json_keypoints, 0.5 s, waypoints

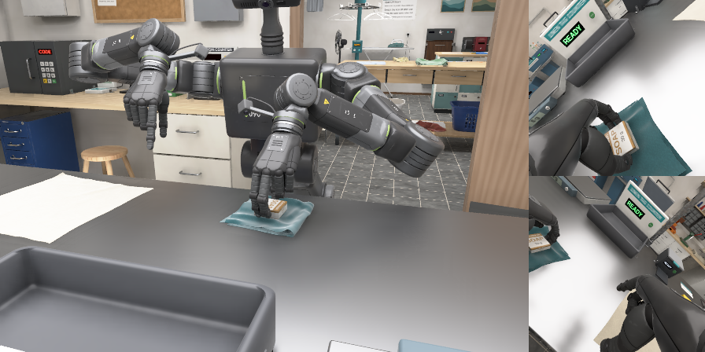R 498 -130 129, 0 1 -100, 98 18 0, 57, tips 12 2 124, 22 105 125, 6 44 68, -10 41 60, -22 41 55. L 554 134 25, 0 0 -100, -100 10 0, 46, tips 16 -14 124, 24 -75 126, 6 -75 125, -10 -42 57, -22 -41 52. Camera 1257 343 340, -90 -28 -33, -29 96 -1
{"right": {"points": [498.2, -131.3, 248.8, 460.1, -137.2, 128.7, 536.2, -123.6, 128.8], "thumb": [12.0, 1.9, 124.4], "index": [21.6, 104.5, 124.6], "middle": [6.3, 44.0, 68.1], "ring": [-9.9, 40.9, 60.1], "little": [-21.7, 40.5, 54.6]}, "left": {"points": [553.4, 133.6, 144.9, 520.6, 136.9, 24.9, 586.4, 130.6, 25.0], "thumb": [15.8, -13.7, 124.4], "index": [23.9, -74.8, 125.6], "middle": [5.9, -74.8, 125.4], "ring": [-10.1, -42.1, 57.5], "little": [-21.9, -41.4, 52.3]}}

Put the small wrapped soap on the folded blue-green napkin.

{"right": {"points": [498.1, -131.3, 248.8, 460.1, -137.3, 128.8, 536.2, -123.7, 128.8], "thumb": [11.9, 2.1, 124.4], "index": [21.6, 105.9, 124.5], "middle": [6.3, 44.0, 68.2], "ring": [-10.0, 41.0, 60.0], "little": [-21.4, 40.5, 54.7]}, "left": {"points": [553.4, 132.7, 141.4, 528.1, 135.3, 21.4, 579.0, 130.4, 21.4], "thumb": [15.8, -21.7, 123.6], "index": [23.1, -70.8, 124.4], "middle": [5.8, -71.3, 124.7], "ring": [-10.2, -41.5, 57.7], "little": [-21.6, -41.5, 52.4]}}
